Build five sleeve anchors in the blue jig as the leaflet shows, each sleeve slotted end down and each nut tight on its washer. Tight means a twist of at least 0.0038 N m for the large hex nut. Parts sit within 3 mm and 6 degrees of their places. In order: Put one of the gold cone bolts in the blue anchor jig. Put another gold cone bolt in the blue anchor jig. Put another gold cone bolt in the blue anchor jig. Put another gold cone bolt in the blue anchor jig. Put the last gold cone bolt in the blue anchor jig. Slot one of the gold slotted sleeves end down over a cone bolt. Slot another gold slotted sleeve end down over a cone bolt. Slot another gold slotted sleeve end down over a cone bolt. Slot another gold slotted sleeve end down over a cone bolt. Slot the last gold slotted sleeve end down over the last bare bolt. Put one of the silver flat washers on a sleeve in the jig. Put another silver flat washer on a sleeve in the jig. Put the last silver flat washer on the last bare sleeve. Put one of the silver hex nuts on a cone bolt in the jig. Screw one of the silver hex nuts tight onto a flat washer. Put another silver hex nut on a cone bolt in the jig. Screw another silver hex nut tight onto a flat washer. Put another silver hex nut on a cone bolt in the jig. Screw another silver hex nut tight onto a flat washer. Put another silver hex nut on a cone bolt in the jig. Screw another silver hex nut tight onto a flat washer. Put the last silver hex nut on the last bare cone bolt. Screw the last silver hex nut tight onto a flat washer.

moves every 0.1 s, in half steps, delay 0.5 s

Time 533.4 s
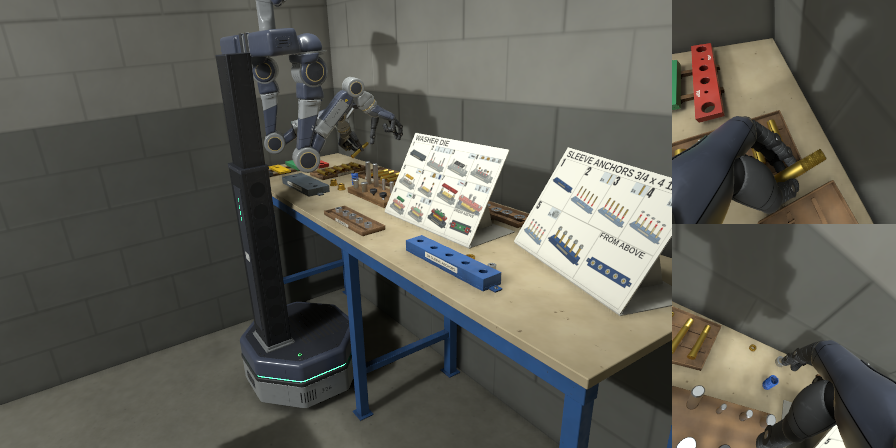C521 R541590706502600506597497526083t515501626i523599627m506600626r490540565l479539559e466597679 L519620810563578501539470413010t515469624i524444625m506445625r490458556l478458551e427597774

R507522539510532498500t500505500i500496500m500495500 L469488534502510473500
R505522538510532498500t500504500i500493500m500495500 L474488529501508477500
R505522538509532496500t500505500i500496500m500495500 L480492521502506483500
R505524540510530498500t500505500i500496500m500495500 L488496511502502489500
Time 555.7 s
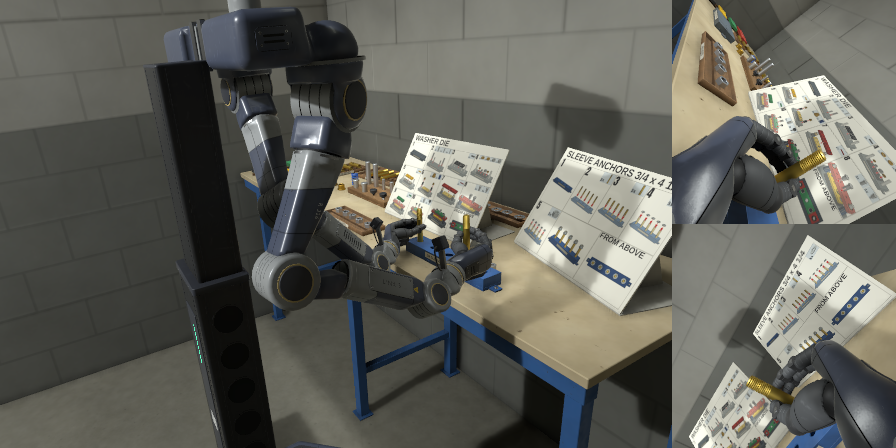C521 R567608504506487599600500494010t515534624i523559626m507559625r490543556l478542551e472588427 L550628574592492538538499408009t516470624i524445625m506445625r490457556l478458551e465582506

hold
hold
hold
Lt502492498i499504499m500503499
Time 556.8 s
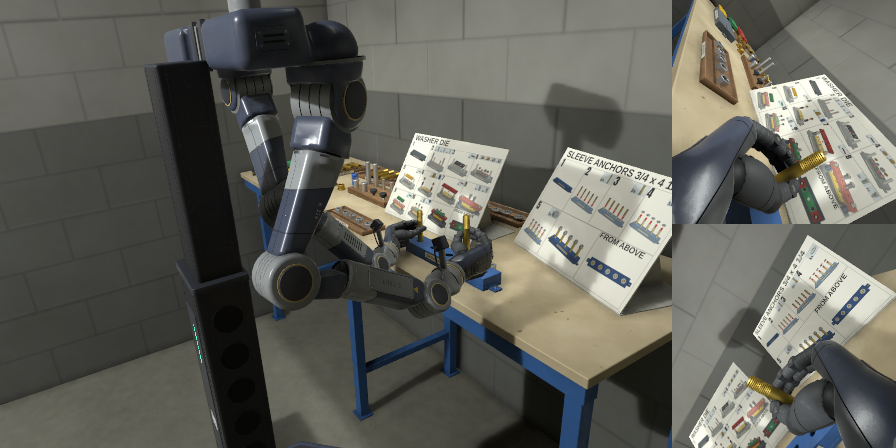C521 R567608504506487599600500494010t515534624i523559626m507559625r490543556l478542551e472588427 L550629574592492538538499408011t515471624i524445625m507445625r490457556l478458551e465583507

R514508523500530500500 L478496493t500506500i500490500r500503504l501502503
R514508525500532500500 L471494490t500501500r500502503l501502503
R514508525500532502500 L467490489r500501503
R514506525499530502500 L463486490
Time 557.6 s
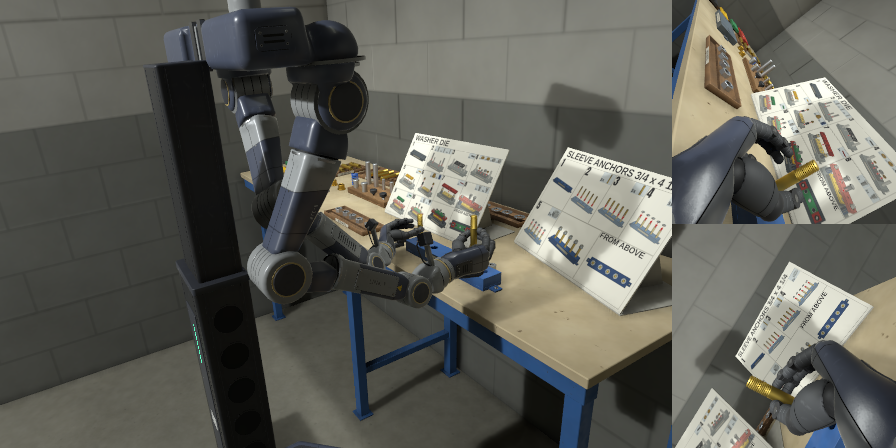C521 R572611510534486593594501466010t515534624i523559626m507559625r490543556l478542551e468590440 L546628572592493538538499408038t515481625i524428625m507428625r490461562l479461556e461582504

L496496499e521486485
R499500502500502500500 L492490502t500499500
R502508510502510500500 L476472510t500494499i499502500m500503499r500499499l500500499e492482481
R505510511500512500500 L470466513t500499500i500501500m500501500r500499500l501500500
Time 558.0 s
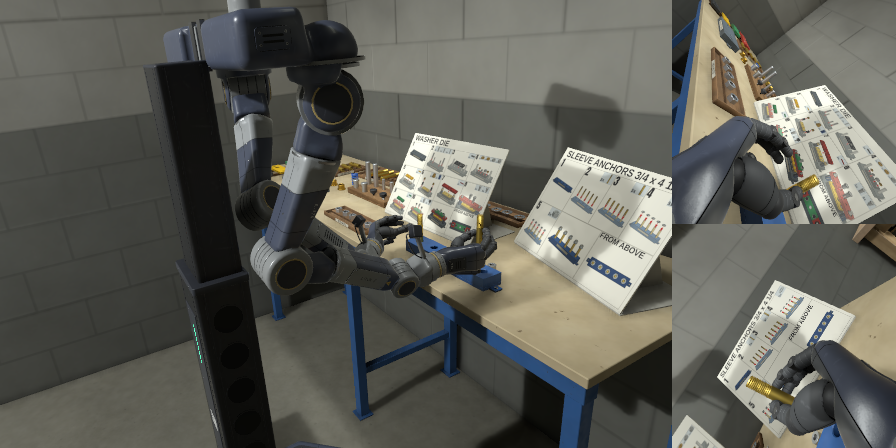C521 R577613515555486582583502445010t515534624i523559626m507559625r490543556l478542551e468592450 L538624571592493538538499408035t515478625i524428625m507428625r490460565l479461559e453580499

R501506506 L479480509t500495499i500502500m499503500r500500499l501500499e500482484
R498502500500502500500 Lt499500500m500501500r500500501l501500500e520486487
R500500500 L496496501t500497500r500501500e522486489
R500510502500502500500 L487482505t500499500i500503500m500502500
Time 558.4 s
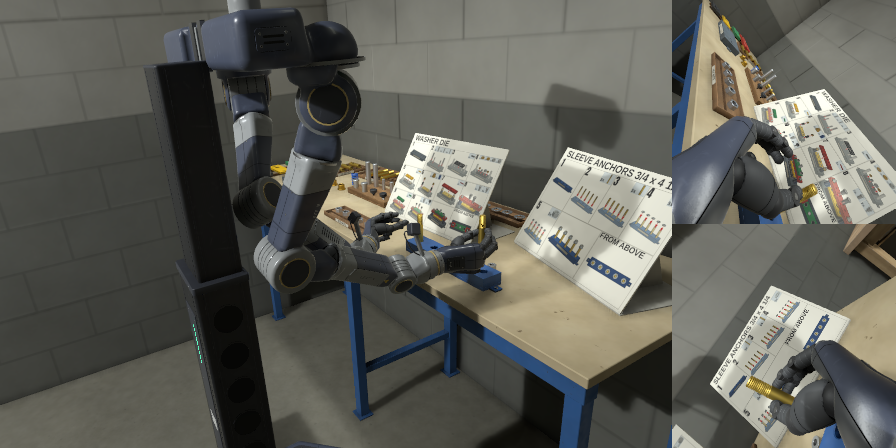C521 R579614516560487579579502439010t515534624i523559626m507559625r490543556l478542551e470593453 L535621572592492538538499408034t515478625i524429625m507429625r490460566l478461560e452576494

R500520502500504500500e512502507 L476472512t500498500i500501500r500500499e494480485
R498520500 L476474510t500493498i499504499m500504499r500499498l500499498
R498516499 L483484506t500499500i500501500m500501500r500499500l499500500e502486489
R496512501 L491492504t500495499i500503499m500502499r500500499l500500499
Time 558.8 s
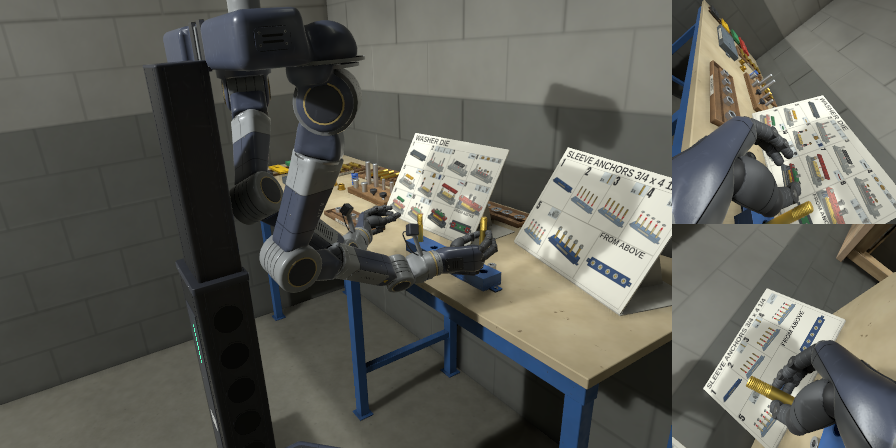C521 R579616517564487576576502436010t515534624i523559626m507559625r490543556l478542551e472594454 L532617573592493538538499408027t515474624i524431625m506431625r490460566l479461559e454572491

R498508500 Lt500502500i500499500m500500501r500500501l500500501
Lt500495499i500502500m500503499r500500499l500500499
Lt500501501i500499501m500500501r500500501l500500501
Lt500496499i500502500m500502499r500500499l500500499
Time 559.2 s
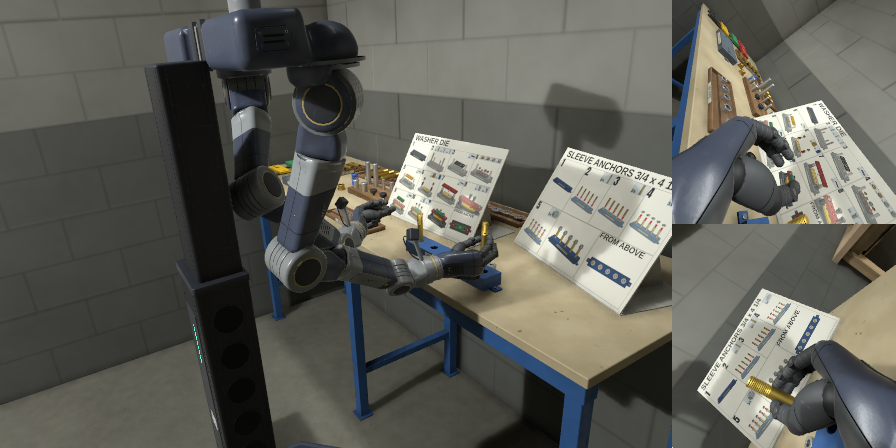C521 R580620517566487574575502434010t515534624i523559626m507559625r490543556l478542551e474594455 L528613575592493538538499408022t515471624i524433625m506434625r490460565l479461559e453569489

Lt500505502i500499501m500498501r500500501l500500501
Lt500505501r500500501
Li500499500
R498500500501500498500
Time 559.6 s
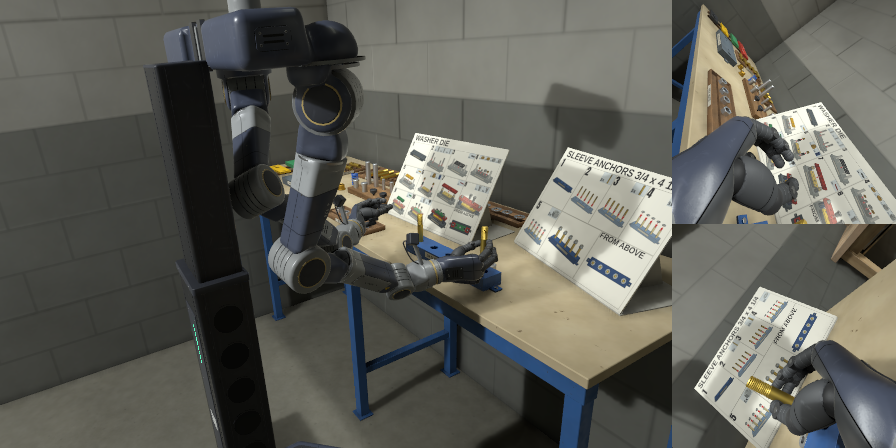C521 R580622517565487574575502434010t515534624i523559626m507559625r490543556l478542551e475595455 L528612576592492538538499408017t515467623i523435625m506436625r490460565l479461559e454569488

R498502500503500497500
R498502499503500497500
R498502499503500495500
R498504500503500495500
R498504500503500497500
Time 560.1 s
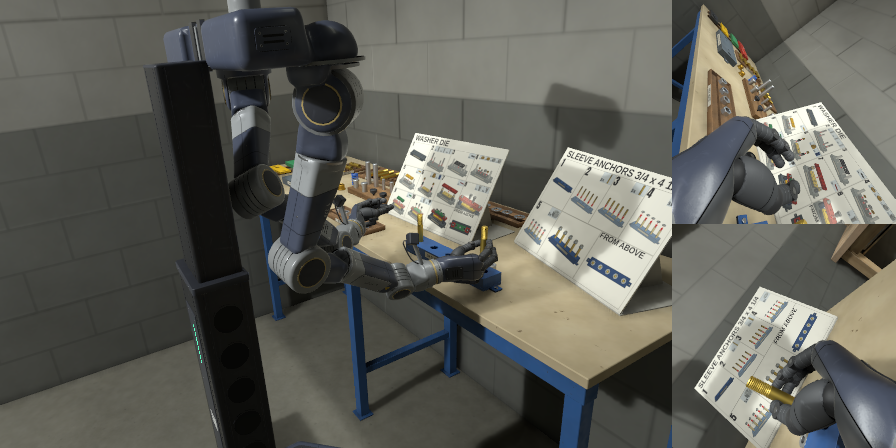C521 R580622517565487574575502434010t515534624i523559626m507559625r490543556l478542551e475595455 L528612576592492538538499408023t515472624i523434625m506434625r490460566l478461559e454569488

hold
R498500500
R496502501
R496504501502500500500
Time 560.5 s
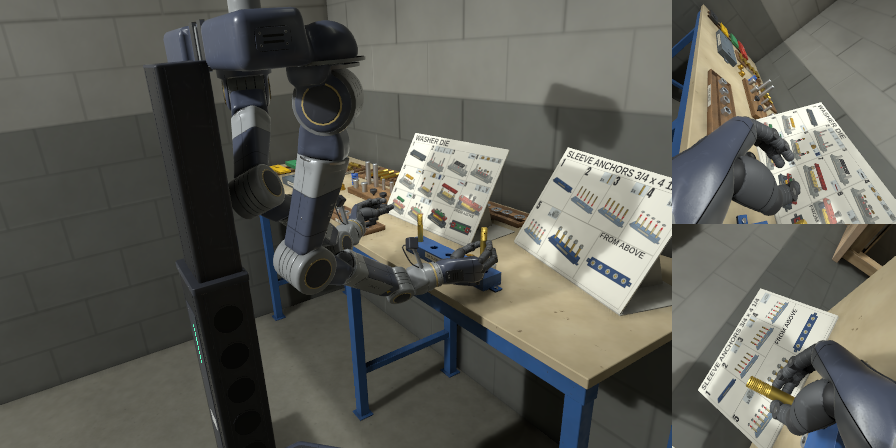C521 R580623517565483574575501434010t515534624i523559626m507559625r490543556l478542551e478595454 L527612576592492538538499408023t515472624i523434625m506434625r490460566l478461559e454569488

R498504500
R500506498
R498506500
R498506500
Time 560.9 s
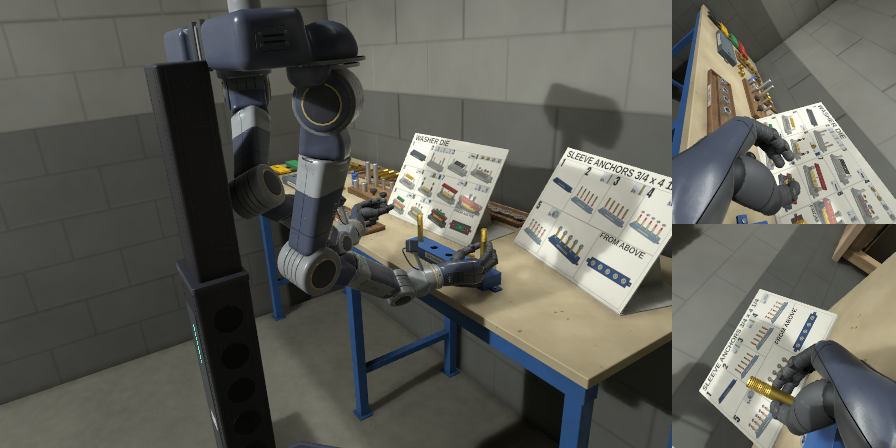C521 R580623517565482574575501434010t515534624i523559626m507559625r490543556l478542551e480596454 L528612576592492538538499408023t515472624i523434625m506434625r490460566l478461559e454569488

R498506499
R498508499
R498508499
R498508500
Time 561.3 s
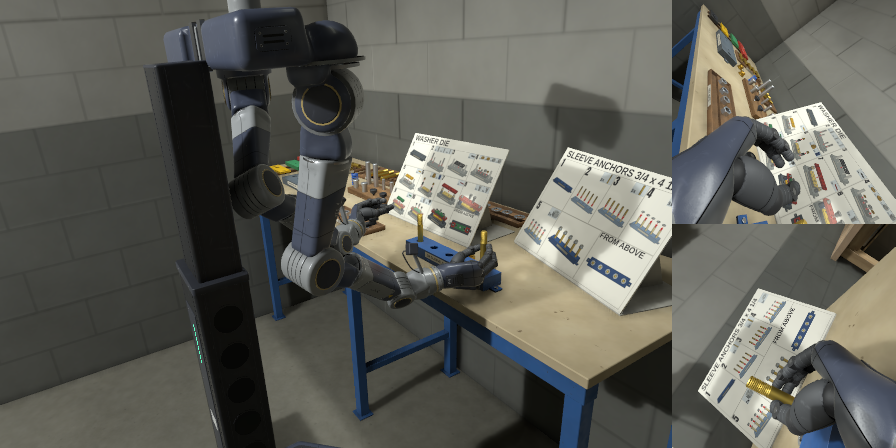C521 R580625517565481574575502434010t515534624i523559626m507559625r490543556l478542551e482596453 L528612576592492538538499408023t515472624i523434625m506434625r490460566l478461559e454569488

R498508500
hold
hold
hold
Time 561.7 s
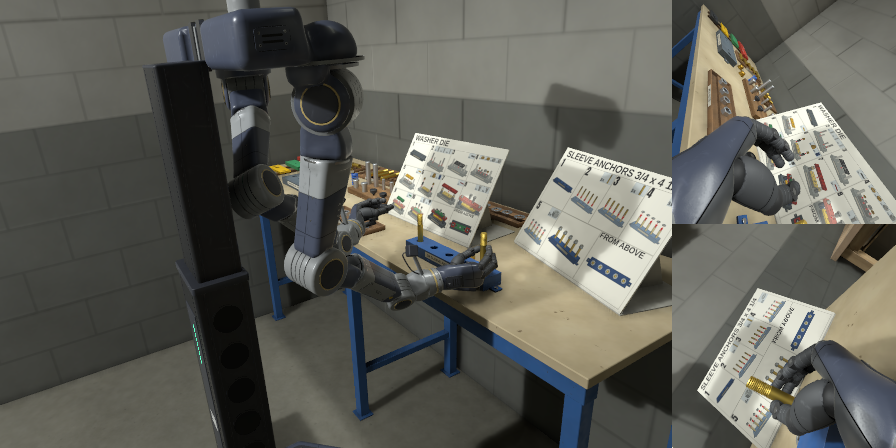C521 R580626517565481574575501434010t515534624i523559626m507559625r490543556l479541550e483596453 L527612576592492538538499408023t515472624i523434625m506434625r490460566l478461559e454569488

hold
R498504499
R498502499
R498500500
R498498500t502510497i500494498m499496498
R498498500t501503499i500498499m500498499
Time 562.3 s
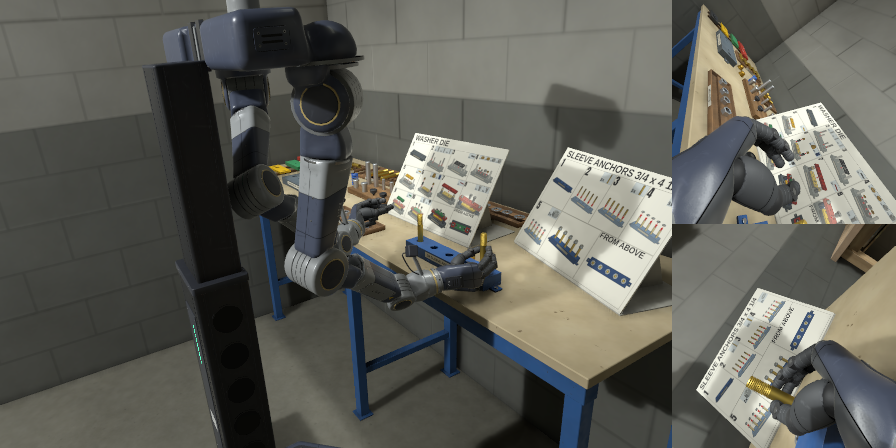C521 R580626518565482574575501434010t515534624i523559626m507559625r490543556l479541550e484596453 L527612576592492538538499408023t515472624i523434625m506434625r490460566l478461559e454569488

R498498500t500499500i500501500m500501500
Rt500498500i499502500m500502500
Rt500498500i499503500m500502500
Ri500502500
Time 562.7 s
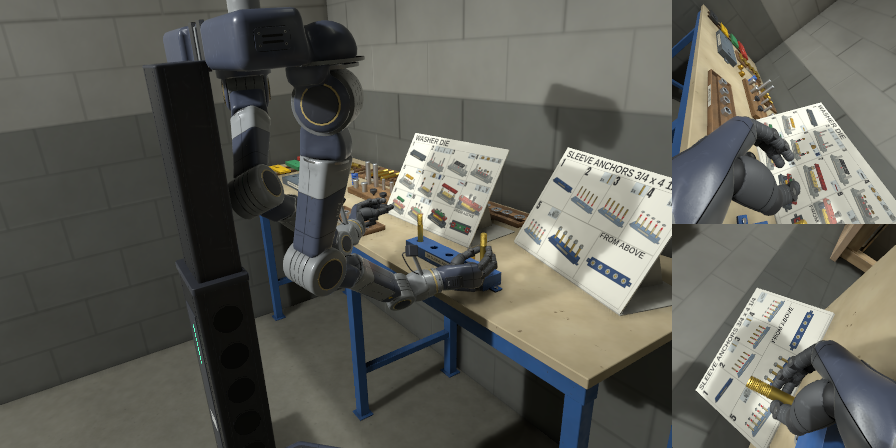C521 R580626517565482574575502434010t515534624i523559626m506559625r490543556l479541550e483596453 L527612576592492538538499408023t515472624i523434625m506434625r490460566l478461559e454569488

Rt500497500i500504500m500504500
Rt500495500i500507500m500507500r500498503l501498504
Rt500495500i500506500r500499503l500498504
R500498500i501504500r500498506l500498508
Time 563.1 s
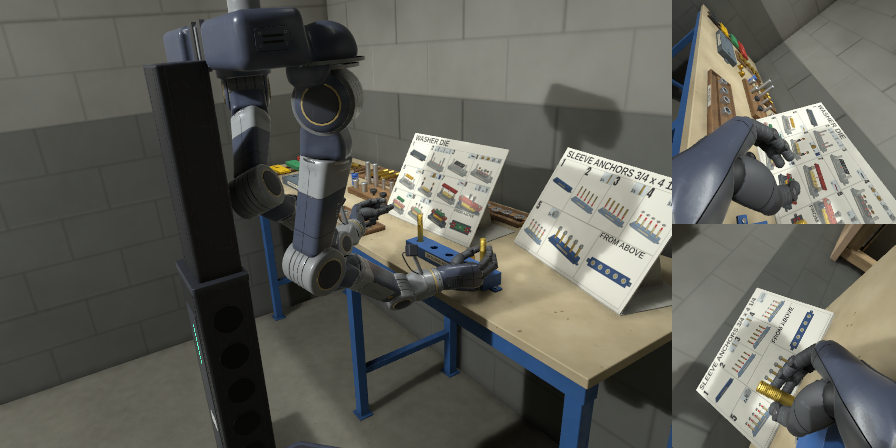C521 R580626517565482574575502434014t515531624i523561626m506561625r490543556l478541550e482596453 L527612576592492538538499408023t515472624i523434625m506434625r490460566l478461559e454569488

Rr500499504l500499507
Rr500500502l500500507
Rt500496501i500504500m500504500r500500502l500500506
R503498495r500500502l499501506
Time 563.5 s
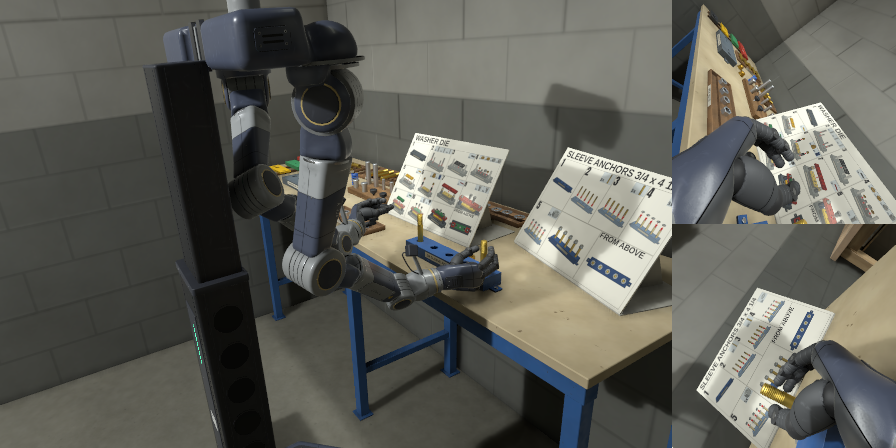C521 R579626517565482574575502434024t515527624i523566626m506566625r490542558l479540552e482596453 L527612575592492538538499408023t515472624i523434625m506434625r490460566l478461559e454569488

R502498491l499502505
Rr500500502e503500493
R499500496e513502487
R499500496500500498500r500499501l499502501
